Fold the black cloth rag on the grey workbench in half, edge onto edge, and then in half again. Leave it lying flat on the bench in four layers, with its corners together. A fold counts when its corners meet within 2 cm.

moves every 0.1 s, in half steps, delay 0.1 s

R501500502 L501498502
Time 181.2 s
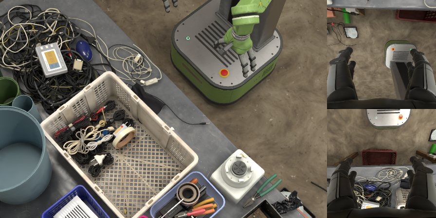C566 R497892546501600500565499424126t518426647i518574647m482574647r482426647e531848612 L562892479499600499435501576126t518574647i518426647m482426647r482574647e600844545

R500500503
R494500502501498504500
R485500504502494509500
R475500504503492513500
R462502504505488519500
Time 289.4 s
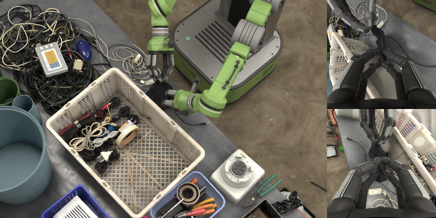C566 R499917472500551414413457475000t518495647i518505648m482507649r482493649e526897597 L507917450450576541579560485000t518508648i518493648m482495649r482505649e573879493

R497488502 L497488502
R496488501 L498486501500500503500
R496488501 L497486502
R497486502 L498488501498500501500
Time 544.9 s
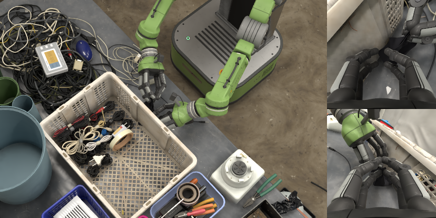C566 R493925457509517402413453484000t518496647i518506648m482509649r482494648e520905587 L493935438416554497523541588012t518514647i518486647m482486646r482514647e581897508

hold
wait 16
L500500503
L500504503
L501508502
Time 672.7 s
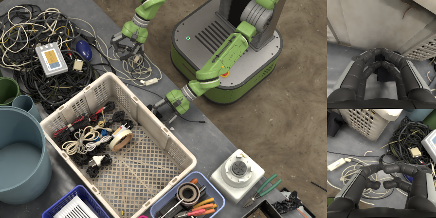C566 R464922496455574449411466530000t500500647i518511608m482511608r482489608e524884597 L492938439423543453438468571000t518504648i518493648m482492648r482507648e588902528

L506502508
L505502506
hold
hold
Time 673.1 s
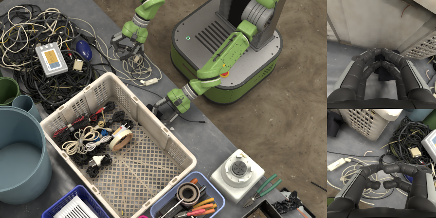C566 R464922496455574449411466530000t500500647i518511608m482511608r482489608e524884597 L493938440423543453438468571000t518504648i518493648m482492648r482507648e589902530

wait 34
L501498502501500502500
L501498502501500504500
L504494502502498509500
L504490502503498510500
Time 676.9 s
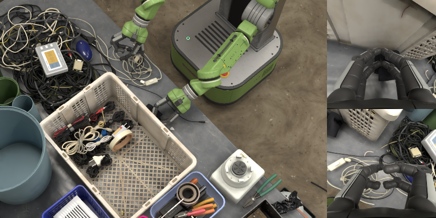C566 R463922496455574449411466530000t500500647i518511608m482511608r482489608e524884597 L493938440422542453438466571000t518504648i518493648m482492648r482507648e589902530

L503486500503496510500
L502486499503496513500
L500488497503498513500
L501490494503498513500
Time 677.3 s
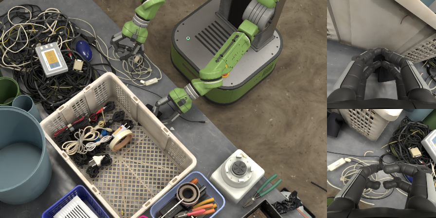C566 R464922496455574449411466530000t500500647i518511608m482511608r482489608e524884597 L494935440420537452440459569000t518504648i518493648m482492648r482507648e590903531

L498494491503498510500
L497500492502496509500
L495502491502498509500
L497500492502498509500
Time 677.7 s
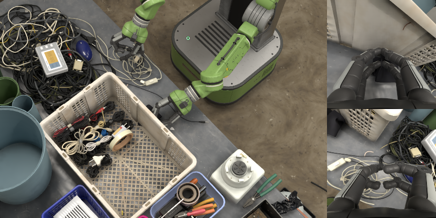C566 R464922496455574449411466530000t500500647i518511608m482511608r482489608e524884597 L493935438419532451442453567000t518504648i518493648m482492648r482507648e590904530

L498498494502498506500
L498498497501498504500
hold
hold
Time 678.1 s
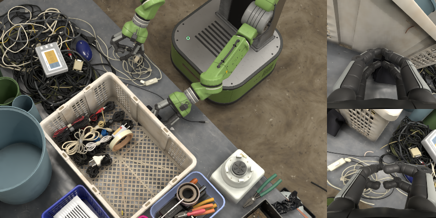C566 R464922496455574449411466530000t500500647i518511608m482511608r482489608e524884597 L493935436418529451443450565000t518504648i518493648m482492648r482507648e589905529

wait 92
Lt500490494i500517491m500515492r500484492
Lt500501498i500504496m500503496r500496496
Lt500512499i500492498m500492498r500508498
Lt500513499i500488499m500490499r500511499
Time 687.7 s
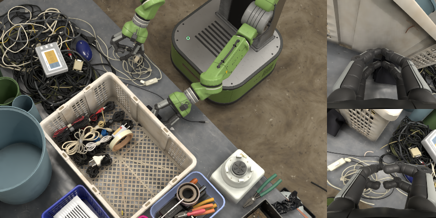C566 R464922496455574449411466530000t500500647i518511608m482511608r482489608e524884597 L493935436418529451443450565000t518506647i518493647m482492647r482507647e589905529

Lt500511500i500489500m500489500r500512500
Lm500494500r500507500
Lm500498500r500502500
hold
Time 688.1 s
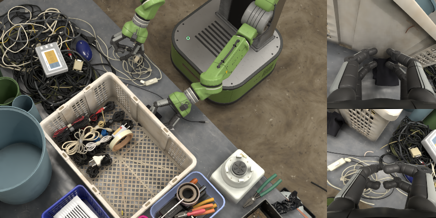C566 R464922496455574449411466530000t500500647i518511608m482511608r482489608e524884597 L493935436418529451443450565020t518518647i518482647m482482646r482518646e589905529

L500496500
L502496499
L504494499
L508492497
L512488493
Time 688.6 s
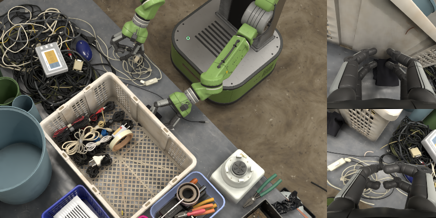C566 R463922496455574449411466530000t500500647i518511608m482511608r482489608e524884597 L493934436418529451443450565020t518518647i518482647m482482646r482518646e589905529

L514486489
L521484484504502502500
L528480478508506501500
L536476472516510501500
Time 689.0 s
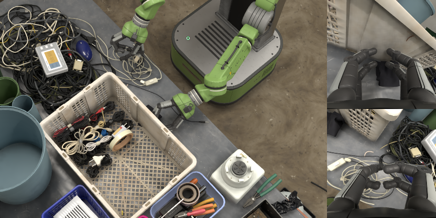C566 R463922496455574449411466530000t500500647i518511608m482511608r482489608e524884597 L496931433417529452444449565020t518518647i518482647m482482646r482518646e589904528

L540476467520514500500
L545478463524516499500
L545482463526516500500
L537486469523514500500
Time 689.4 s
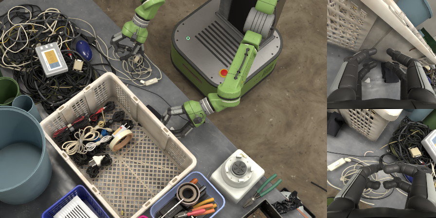C566 R464922496455574449411466530000t500500647i518511608m482511608r482489608e524884597 L505927426413536465450439562020t518518647i518482647m482482646r482518646e589901520

L527492479517512499500
L515494491
hold
hold
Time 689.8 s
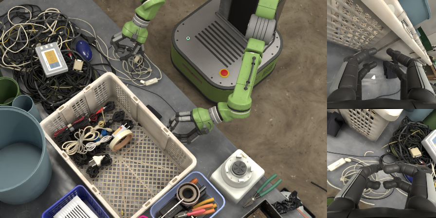C566 R464922496455574450411466530000t500500647i518511608m482511608r482489608e524884597 L509926422411538475454433559020t518518647i518482647m482482646r482518646e589898511

L500498503500500500500
Lt500501500i500499500m500499500r500501500
R507500492499502498500 L503498500503502500500t500507500i500493500m500493500r500507500
R516500478495506496500 L506496498503504500500t500512500i500488500m500488500r500512500
R529500452489512493500 L509494495506508501500t500516500i500483500m500483500r500517500
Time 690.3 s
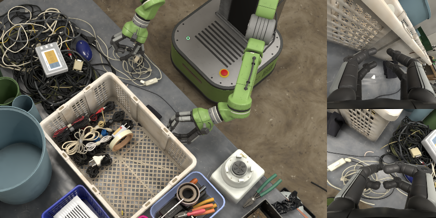C566 R464922495455574450411467531000t500500647i518511608m482511608r482489608e524884596 L509926422411539475455433558023t518520647i518481647m482481646r482519646e589897511

R543500428487518490500 L514492492508512501500t500514500i500485500m500485500r500515500
R552502417486522488500 L517488489510514503500
R554504413483524488500 L520488490510516503500
R552506414481524489500 L521488491511516501500
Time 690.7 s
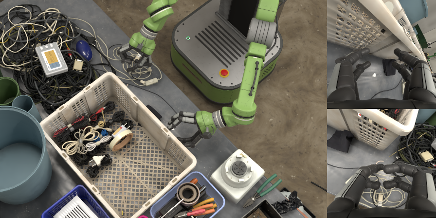C566 R471922482454573449413475543000t500500647i518511608m482511608r482489608e524884587 L512925421409539484460429558057t518537647i518464647m482464646r482536647e589895505

R549508416483522488500 L520488490511516501500
R544512423484518489500 L515490493508514501500
R538514425485516491500 L510492497506510501500
R535516427487516493500 L506494501
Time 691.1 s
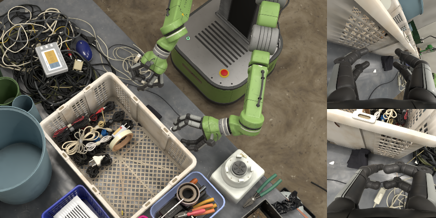C566 R481924464451570449420487559000t500500647i518511608m482511608r482489608e526883572 L516923419408538497467424557060t518538647i518462647m482462646r482538646e589890496

R535516427488516491500 L501494502501502502500
R534520433489514493500
R529520440491510495500
R524522449
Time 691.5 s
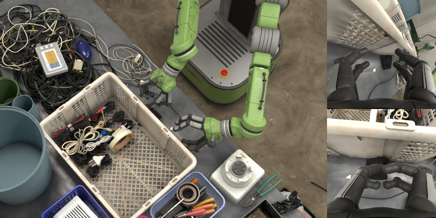C566 R488928448449569449427496569000t500500647i518511608m482511608r482489608e528878557 L516923418407537499469423556060t518538647i518462647m482462646r482538646e589889494

R517524459496500498500
R514526472
R509526483
R504520492
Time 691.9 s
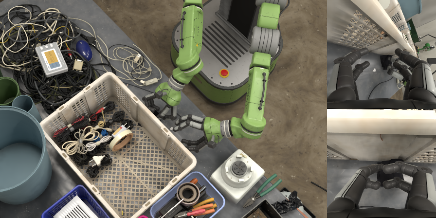C566 R492934439449569448429499570000t500500647i518511608m482511608r482489608e529873547 L516923418407537499469423556060t518538647i518462647m482462646r482538646e589889494

R500516497
hold
hold
R500498503
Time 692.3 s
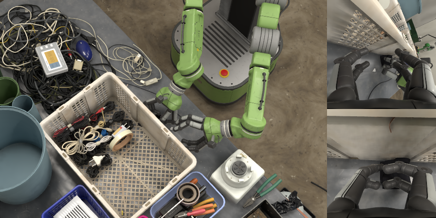C566 R493937437449568448429499570000t500500647i518511608m482511608r482489608e529871544 L516923418407537499469423556060t518538647i518462647m482462646r482538646e589889494

hold
hold
hold
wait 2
R499496506
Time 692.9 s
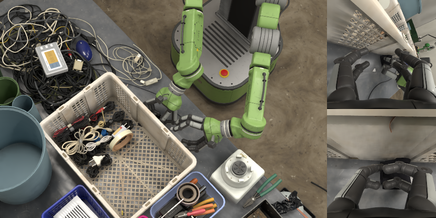C566 R493937437449568448428500570000t500500647i518511608m482511608r482489608e529871543 L516923418407537500469423556060t518538647i518462647m482462646r482538646e589889494

hold
hold
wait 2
R500502503
R500508503
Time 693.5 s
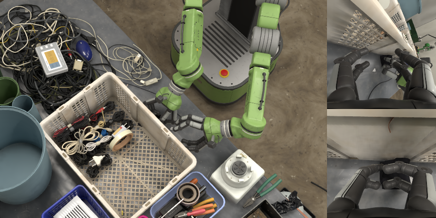C566 R492937437449568448428500570000t500500647i518511608m482511608r482489608e529871544 L516923418407537500469423556060t518538647i518462647m482462646r482538646e589889494

R498510501
R498510501
R498506501
hold
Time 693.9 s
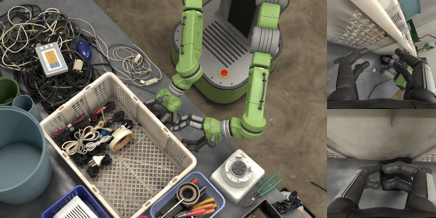C566 R492940436449568448429500570000t500500647i518511608m482511608r482489608e529870542 L516923418407537499469423556060t518538647i518462647m482462646r482538646e589889494

R501500504
hold
R499500506
R499500506
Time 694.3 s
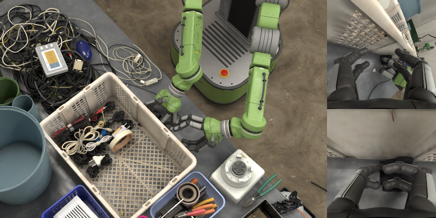C566 R492941436449568448428500570000t500500647i518511608m482511608r482489608e529870541 L516923418407537500469423556060t518538647i518462647m482462646r482538646e589889494

hold
R501498504
R501498504
hold
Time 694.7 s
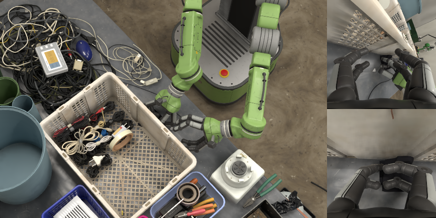C566 R492941436449568448428500570000t500500647i518511608m482511608r482489608e529870541 L516923418407537500469423556060t518538647i518462647m482462646r482538646e589889494

hold
hold
R501498504
R499500506
hold
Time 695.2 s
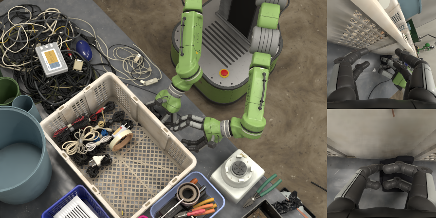C566 R492942436449568448428500570000t500500647i518511608m482511608r482489608e529869541 L516923418407537500469423556060t518538647i518462647m482462646r482538646e589889494

R496500508
R496500508
R493502508
R492502509
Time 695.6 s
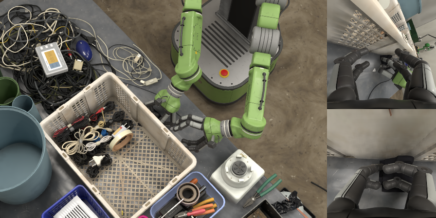C566 R491942437449568448428500570000t501500647i518511608m482511608r482489608e528870541 L516923419407537500469423556060t518538647i518462647m482462646r482538646e589889494

R490500510t499500500
R491500512
R490500510
R492502509
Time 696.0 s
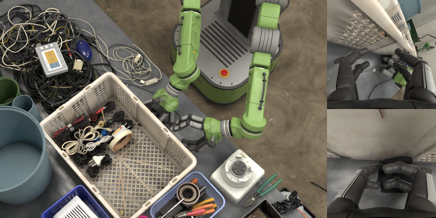C566 R490942437449568448428500570000t500500647i518511608m482511608r482489608e528871543 L516923418407537500469423556060t518538647i518462647m482462646r482538646e589889494

R495502509
hold
R498502507t500501499
hold
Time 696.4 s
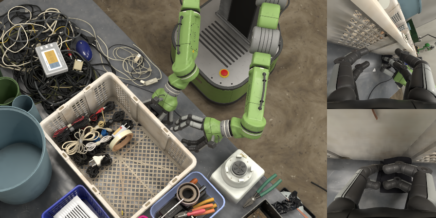C566 R489942438449568448428500570000t500500647i518511608m482511608r482489608e527872543 L516923419407537500469423556060t518538647i518462647m482462646r482538646e589889494

hold
Rt499500500
hold
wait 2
Rt499499500
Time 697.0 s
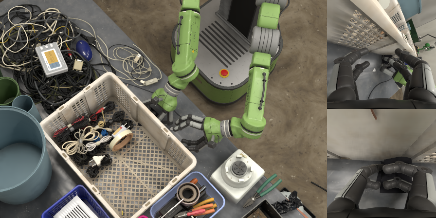C566 R489942438449568448428500570000t500501647i518511608m482511608r482489608e527872543 L516923419407537500469423556060t518538647i518462647m482462646r482538646e589889494

R498500507
R496500508t499498500
R495502509t500501500
R493502511
R493502511t500502499
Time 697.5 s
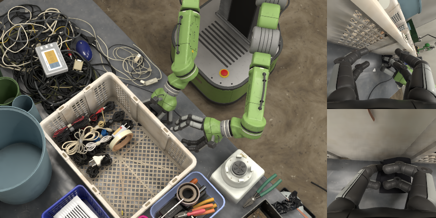C566 R488942438449568448428500570000t500499647i518511608m482511608r482489608e527872544 L516923419407537500469423556060t518538647i518462647m482462646r482538646e589889494

R493500511t500499500
Rt500497500
hold
Rt500499500
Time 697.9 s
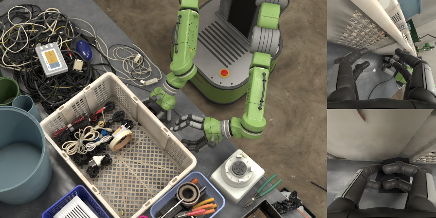C566 R487942439449568448428500570000t500500646i518511608m482511608r482489608e526873545 L516923418407537500469423556060t518538647i518462647m482462646r482538646e589889494

Rt500499500
hold
R501496504
R501494504t499500500
R502488506t499500501
R504478505
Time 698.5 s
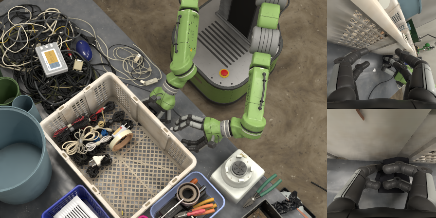C566 R487942439449569448428500570000t500499646i518511608m482511608r482489608e526873545 L516923418407537500469423556060t518538647i518462647m482462646r482538646e589889494

R505470506t500501500
R505462509
R502458519
R496458528
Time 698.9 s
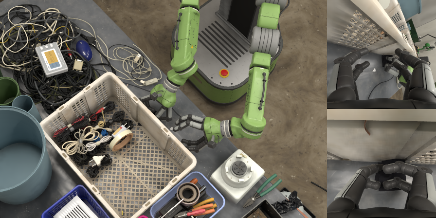C566 R488937440449569448428500570000t500500647i518511608m482511608r482489608e527874548 L516923418407537500469423556060t518538647i518462647m482462646r482538646e589889494

R487462545
R481462558
R475468565
R471476568500498500500
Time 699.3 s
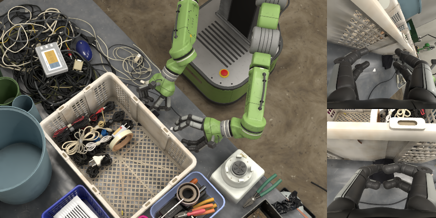C566 R486929448449568448428500570000t500500646i518511608m482511608r482489608e527878558 L516923418407537500469423556060t518538647i518462647m482462646r482538646e589889494

R467488569500494500500
R464496571501490502500
R461502571501490502500
R463504569500490500500
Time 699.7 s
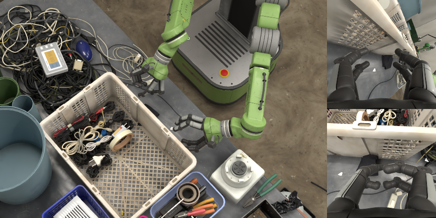C566 R480925462452568445425500566000t500500646i518511608m482511608r482489608e525884572 L516923419407537500469423556060t518538647i518462647m482462646r482538646e589889494

R469502555500492500500
R479500539500494500500
R489498519
R496500508
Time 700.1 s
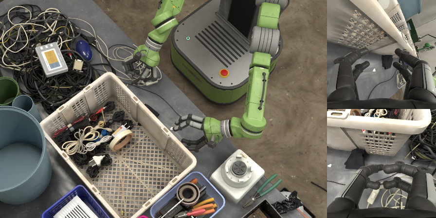C566 R474926473455568442421500561000t500500646i518511608m482511608r482489608e524887583 L516923419407537500469423556060t518538647i518462647m482462646r482538646e589889494

hold
hold
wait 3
R501500502
hold
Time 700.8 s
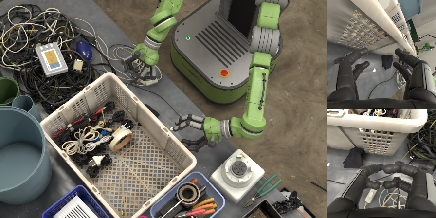C566 R474926474455569443421500561000t500500646i518511608m482511608r482489608e524887584 L516923419407537500469423556060t518538647i518462647m482462646r482538646e589889494

hold
hold
R505500494502500499500
R512504483505498496500
R520508467508498497500
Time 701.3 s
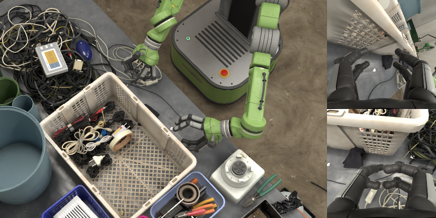C566 R474927473455569443421500561000t500500646i518511608m482511608r482489608e524887583 L516923419407537500469423556060t518538647i518462647m482462646r482538646e589889494

R528512455511496494500
R532514450511496491500
R532516450509496493500
R527520456508498494500
